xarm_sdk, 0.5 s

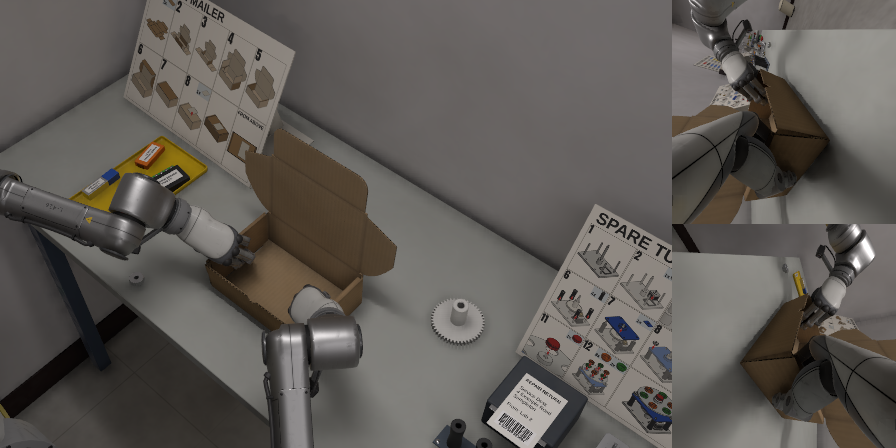R 631 -120 35, 58 -1 -82, 5 100 2, 6, tips 17 39 134, 25 60 134, 7 61 134, -11 47 60. L 631 105 35, 58 2 -82, -6 100 -2, 5, tips 16 -36 134, 26 -57 136, 7 -59 136, -11 -47 60. Base. Camera 61 -630 1202, 49 42 -76, 65 -76 0
right.set_servo_cartesian([631.2, -120.3, 34.6, 178.5, 35.2, 176.3])
right.set_gripper_position(48)
right.move_thumb(16.6, 38.7, 133.7)
right.move_index(24.8, 60.4, 134.0)
right.move_middle(6.5, 61.1, 134.0)
right.move_ring(-10.8, 47.3, 59.6)
left.set_servo_cartesian([631.2, 105.0, 34.9, -178.7, 35.3, -175.6])
left.set_gripper_position(44)
left.move_thumb(16.2, -36.1, 134.1)
left.move_index(26.2, -56.9, 136.0)
left.move_middle(7.2, -58.5, 135.5)
left.move_ring(-11.4, -46.8, 59.8)
base.move(0.0, 0.0, 0.0)

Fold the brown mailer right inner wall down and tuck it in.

right.set_servo_cartesian([631.6, -120.8, 31.1, 178.6, 35.0, 176.2])
right.set_gripper_position(114)
right.move_thumb(15.4, 33.2, 133.8)
right.move_index(24.7, 65.6, 134.1)
right.move_middle(6.5, 66.5, 134.2)
right.move_ring(-10.7, 46.4, 60.3)
left.set_servo_cartesian([631.8, 105.3, 30.7, -178.7, 35.1, -175.6])
left.set_gripper_position(114)
left.move_thumb(14.9, -30.6, 133.9)
left.move_index(26.4, -62.3, 135.8)
left.move_middle(7.1, -64.7, 135.3)
left.move_ring(-11.3, -46.7, 59.9)
base.move(0.0, -0.1, 0.0)
